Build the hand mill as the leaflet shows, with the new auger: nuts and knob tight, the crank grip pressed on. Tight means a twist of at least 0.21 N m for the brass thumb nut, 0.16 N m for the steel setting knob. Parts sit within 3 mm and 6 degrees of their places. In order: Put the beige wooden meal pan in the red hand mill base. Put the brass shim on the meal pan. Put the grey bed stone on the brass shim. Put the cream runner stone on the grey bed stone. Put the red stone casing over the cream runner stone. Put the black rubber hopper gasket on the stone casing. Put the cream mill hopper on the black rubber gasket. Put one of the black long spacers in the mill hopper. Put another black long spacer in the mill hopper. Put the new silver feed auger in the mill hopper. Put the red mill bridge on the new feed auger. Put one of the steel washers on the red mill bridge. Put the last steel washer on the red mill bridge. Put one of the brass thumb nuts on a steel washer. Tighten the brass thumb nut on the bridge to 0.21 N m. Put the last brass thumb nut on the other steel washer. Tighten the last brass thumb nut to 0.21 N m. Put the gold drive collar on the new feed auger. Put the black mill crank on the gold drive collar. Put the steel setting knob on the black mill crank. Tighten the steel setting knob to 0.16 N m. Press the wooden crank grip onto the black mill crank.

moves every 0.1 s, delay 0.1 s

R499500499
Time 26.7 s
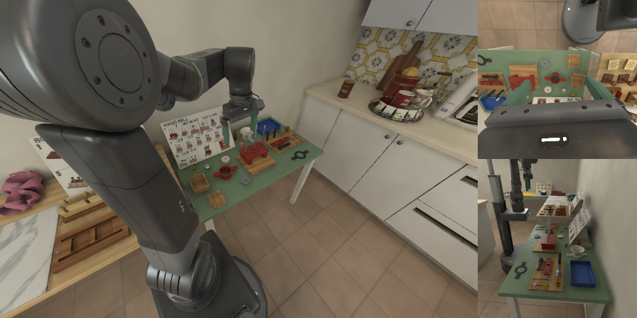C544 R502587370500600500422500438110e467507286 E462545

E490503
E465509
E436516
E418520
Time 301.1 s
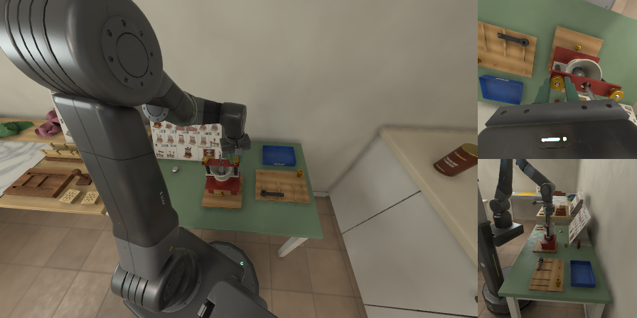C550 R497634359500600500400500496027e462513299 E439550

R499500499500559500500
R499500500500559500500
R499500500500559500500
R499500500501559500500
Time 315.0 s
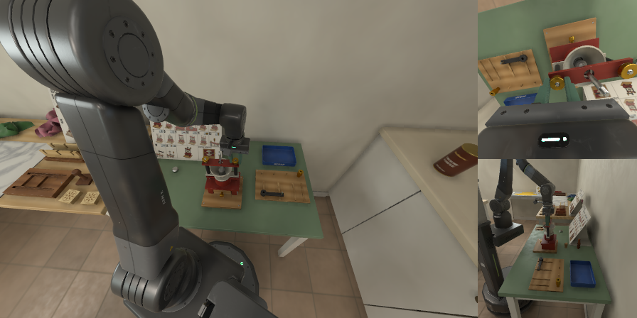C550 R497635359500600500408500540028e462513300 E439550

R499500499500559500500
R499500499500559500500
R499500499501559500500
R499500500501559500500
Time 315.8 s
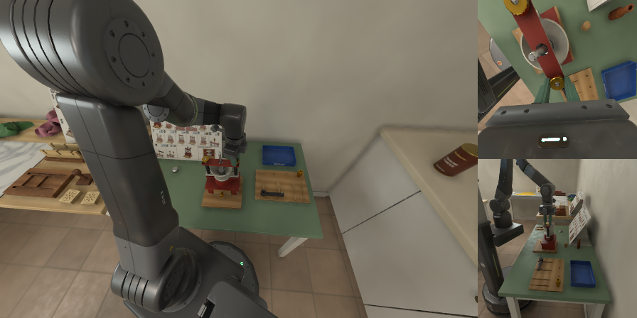C550 R497635359500600500558500581028e462513300 E439550

R499500500501559500500
R499500500501560500500
R499500500501556500500
R499500500501534500500
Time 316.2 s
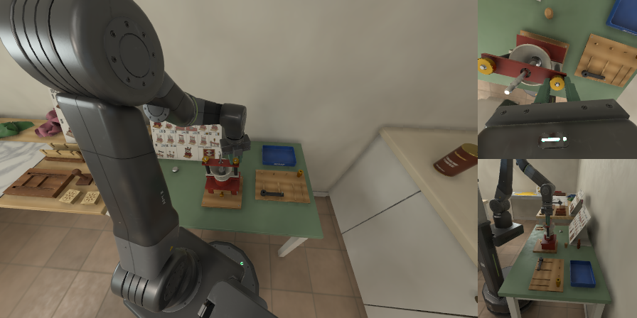C550 R497635359500600500600500507028e462513300 E439550

R499500500501512500500
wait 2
R499500500500500500515
R499500500500500500509
hold
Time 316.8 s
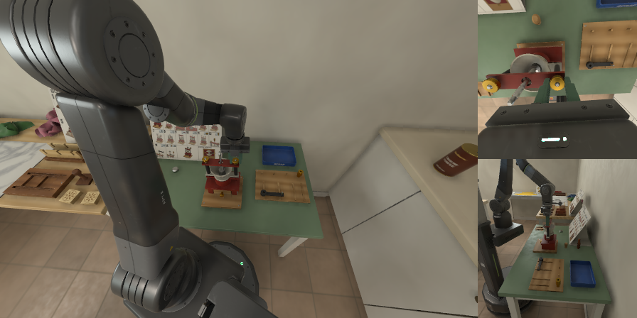C550 R497635359500600500600500497028e462513300 E439550

hold
hold
hold
R499499499500496500500
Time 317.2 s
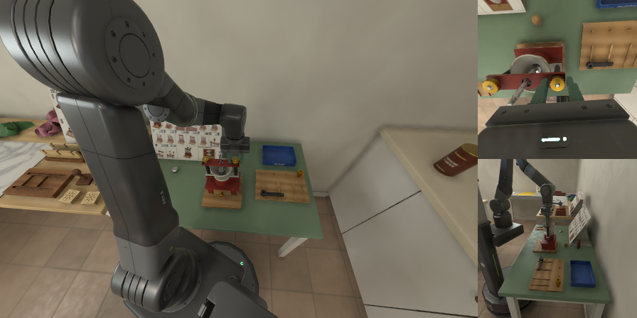C550 R497635359500600500600500497037e462513300 E439550

R499499499500477500500
R499500499500456500500
R500500499500447500500
R500500499500445500500
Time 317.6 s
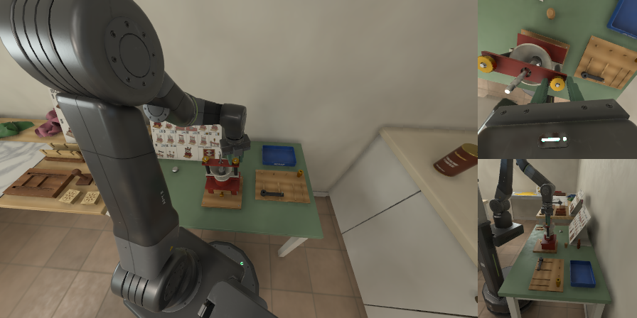C550 R497635359500600500587500549037e462513300 E439550

R499499499500445500500
R499499499500445500500
R499500499500445500500
R499500500500445500500
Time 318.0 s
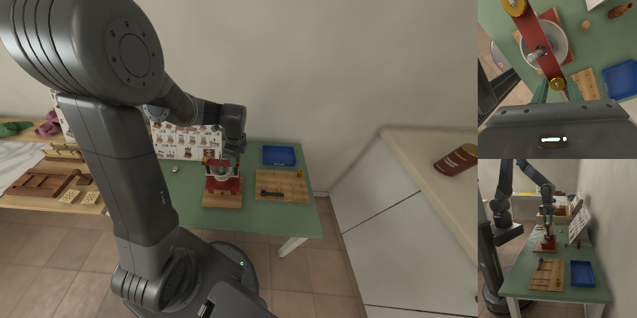C550 R497635359500600500522500598037e462513300 E439550

R499499500500445500500
R499499499500445500500
R499499499500444500500
R500499500500444500500
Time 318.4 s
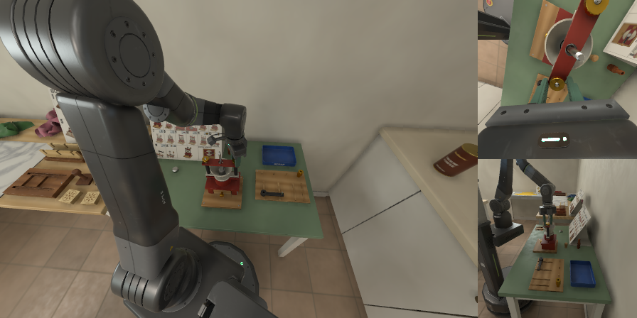C550 R497635359500600500442500581037e462513300 E439550

R500499500500445500500
R499500499500445500500
R499500499500445500500
R499499499501445500500
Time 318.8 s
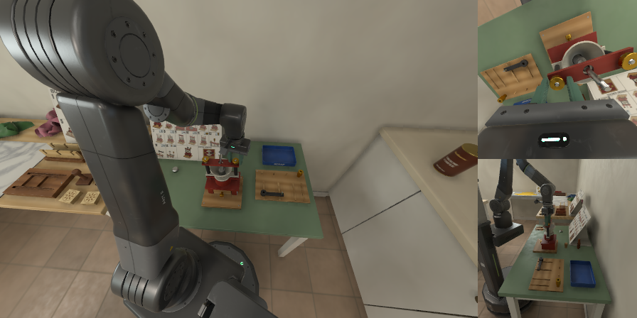C550 R497635359500600500401500511037e462513300 E439550

R499499499501445500500
R499500499500445499500
R499500499500445499500
R499499499500445500500
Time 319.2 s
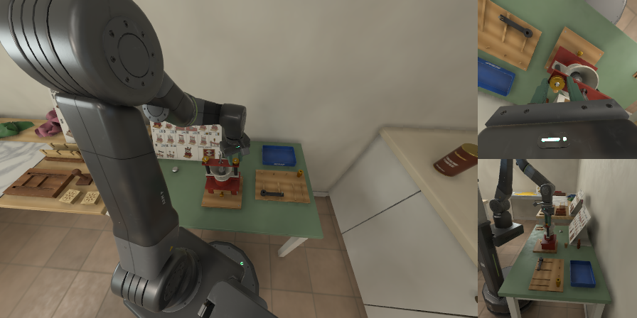C550 R497635359500600500425500434037e462513300 E439550

R500499499500445500500
R500500499500445499500
R499500499500445499500
R499500499500445500500
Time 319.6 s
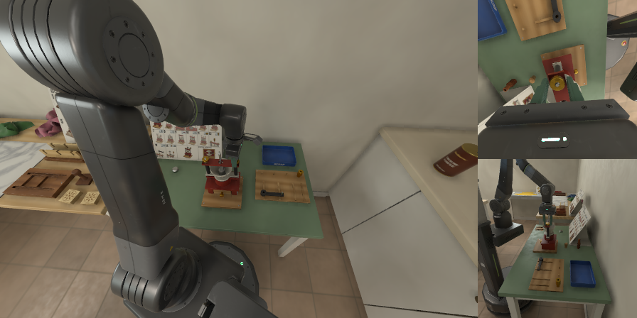C550 R497635359500600500499500400037e462513300 E439550

R499500500500445500500
R499499500500448500463
R499499499500468500500
R500499499500489500500
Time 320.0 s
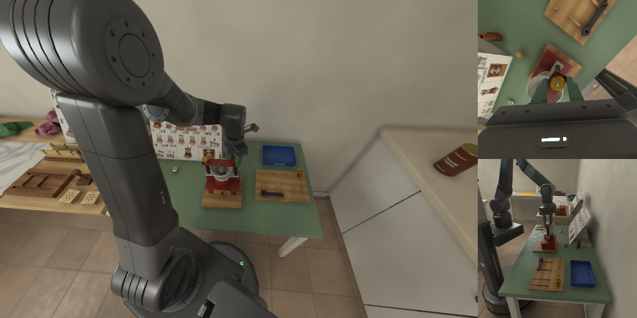C550 R497635359500600500563500422029e462513300 E439550

hold
R499500500500504500500
R499500500500523500500
R499500500501544500500
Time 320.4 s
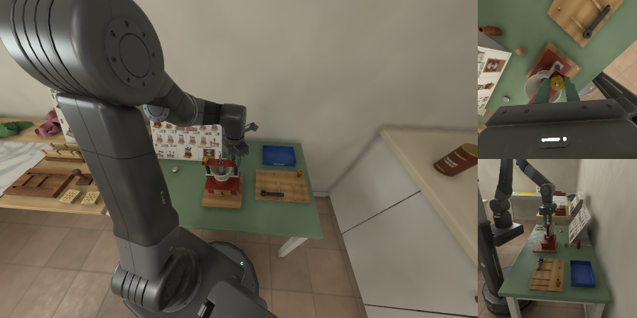C550 R497635359500600500552500415028e462513300 E439550

R500500500500554500500
R500500500500556500500
R500499500500556500500
R499499500500556500500
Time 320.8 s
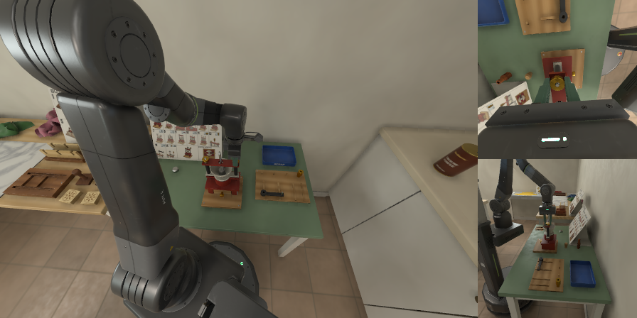C550 R497635359500600500473500404026e462513300 E439550

R499499500500555500500
R499499500500555500500
R499499500500556500500
R499499500500554500500
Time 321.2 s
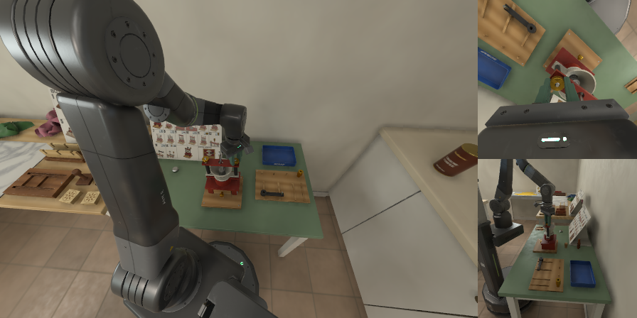C550 R497635359500600500410500456026e462513300 E439550

R499499499500498500500
R499499499500475500500
hold
hold
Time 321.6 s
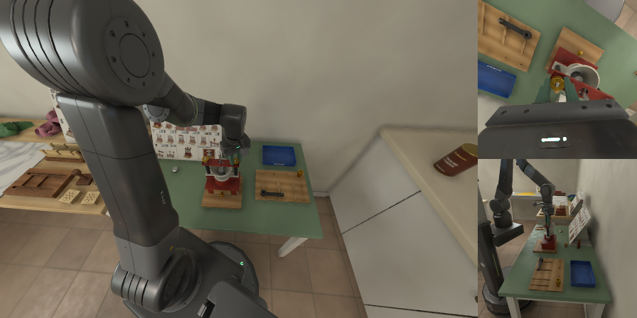C550 R497635359500600500411500454026e462513300 E439550

hold
R499500500500503500500
R499500500500506500500
R499500500500505500500
hold
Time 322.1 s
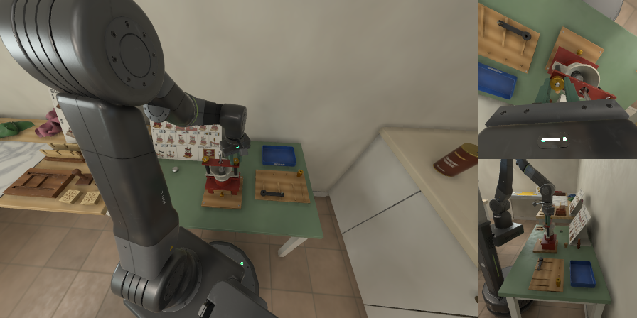C550 R497635359500600500409500458026e462513300 E439550

hold
R499500500500506500500
R499500500500510500500
R499500500500511500500
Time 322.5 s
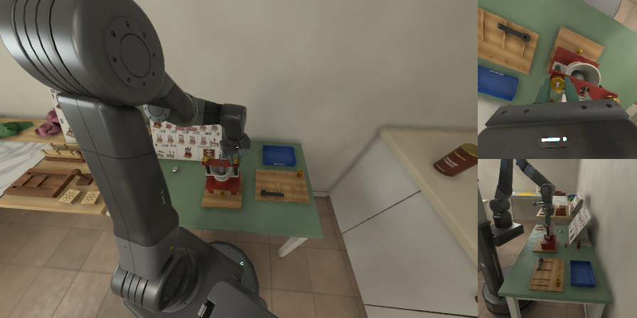C550 R497635359500600500407500465026e462513300 E439550

R499500500500511500500
R499500500500507500500
R499500500500503500500
hold
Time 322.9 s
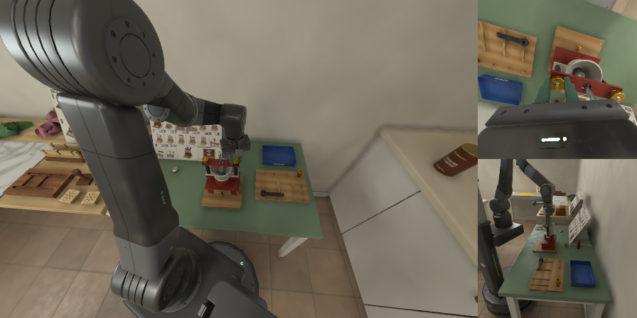C550 R497635359500600500404500473026e462513300 E439550

hold
R499500500500501500515
R499500500500501500513
hold
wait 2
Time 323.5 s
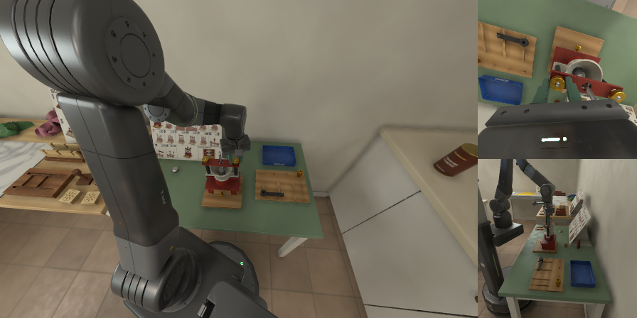C550 R497635359500600500403500474039e462513300 E439550

hold
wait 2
R499492499
R500485499
R505483499500503500500
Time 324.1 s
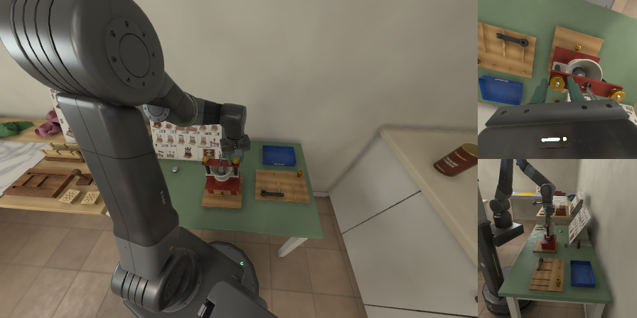C550 R497633359500600500403500474039e462513298 E439550

R513486501500508500505
R529492504500516500500
R544499507500522500500
R554508509500522500500
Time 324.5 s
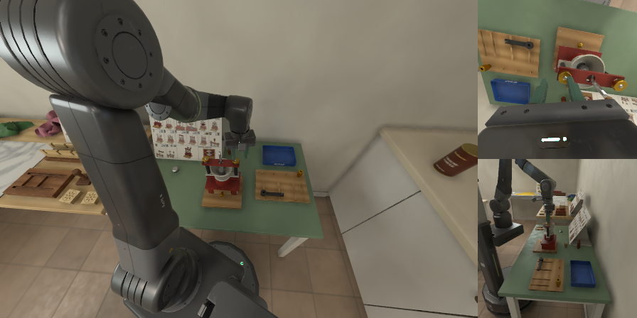C550 R507628360500600500400500492039e467514300 E439550

R557515510500518500500
R555522510500513499497
R553527511500508499500
R550530512500505499500
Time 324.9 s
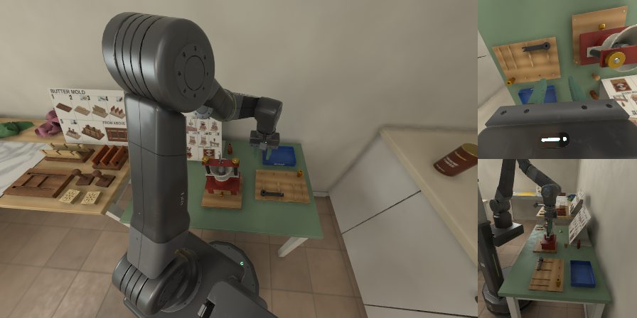C550 R531636365500600500401500516044e482524312 E439550

R549532512501503499500
R549534511501502499500
R550534511
R550533512
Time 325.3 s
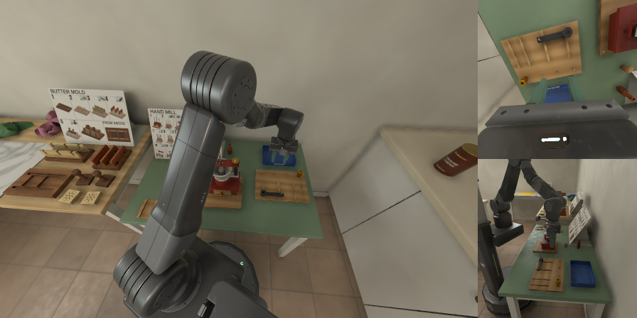C550 R553651370500600500402500521041e498539322 E439550

R550531512
R549528512500501499500
R546525512
R537520509501502499500
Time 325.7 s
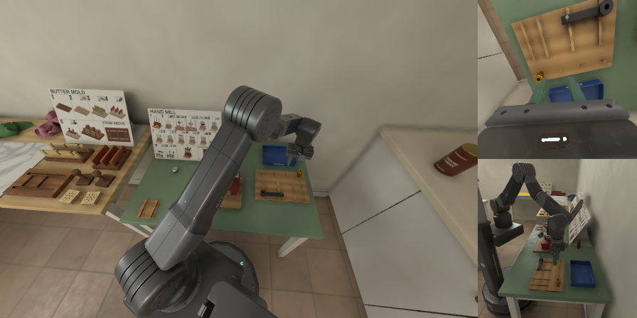C550 R575664375500600499403500522041e513559329 E439550

R527514506
R514510503500501499500
R504509501
R499505500
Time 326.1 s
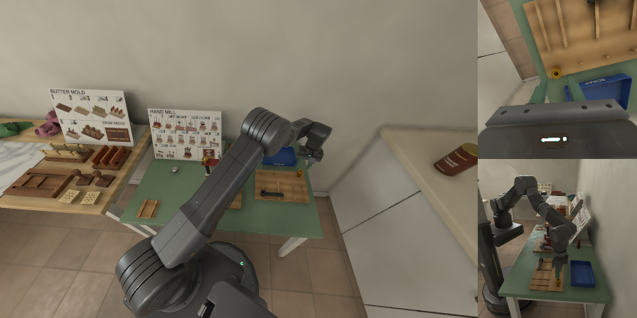C550 R585670377500600499403500524041e518568330 E439550

R499501500501500500500
hold
hold
hold
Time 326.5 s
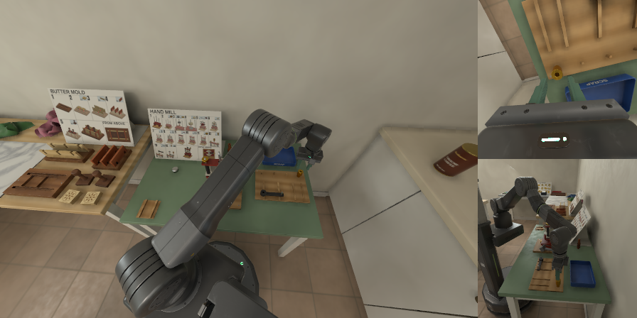C550 R585671378500600500403500524041e518569330 E439550

hold
hold
R498499500
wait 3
R499507499
R500515499
R500521499
R499521499
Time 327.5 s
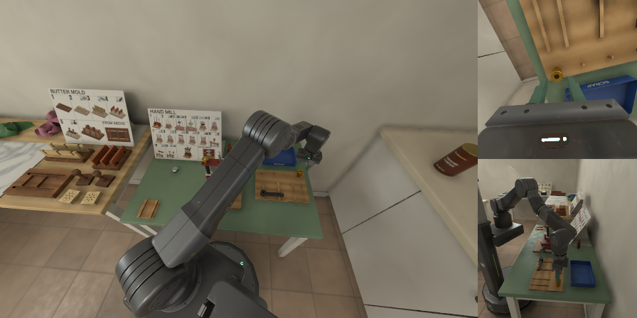C550 R586676377500600500403500524041e519572331 E439550

R499518498
R499513499
hold
R498501500
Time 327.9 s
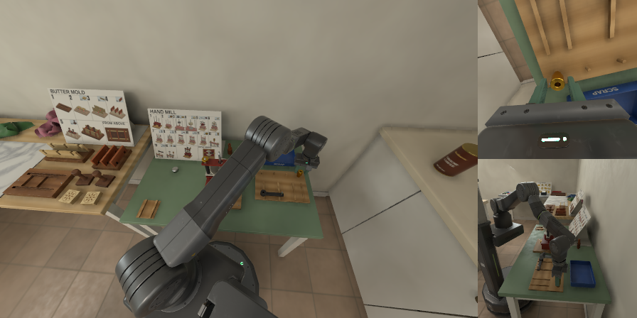C550 R586683377500600500403500524041e520576332 E439550

R498499500500500499460
hold
R499499499
hold
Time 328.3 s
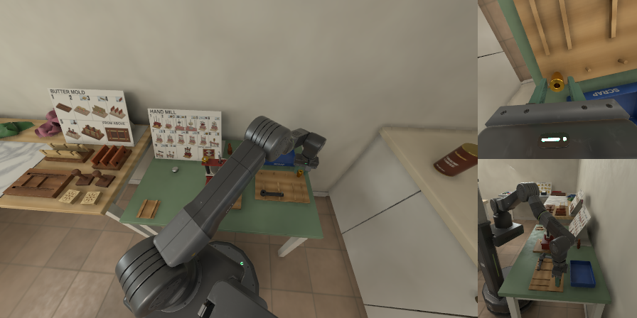C550 R586683377501600500403500524041e520575332 E439550

hold
hold
hold
hold
R499491500
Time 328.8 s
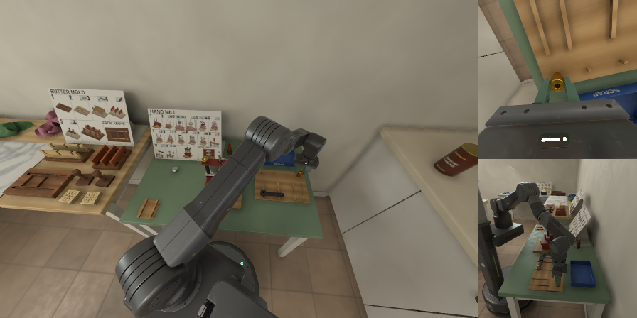C550 R586683377501600500403500524027e520575332 E439550

R498483500
R497478499500500500500
R494477498
R482476496500497500500
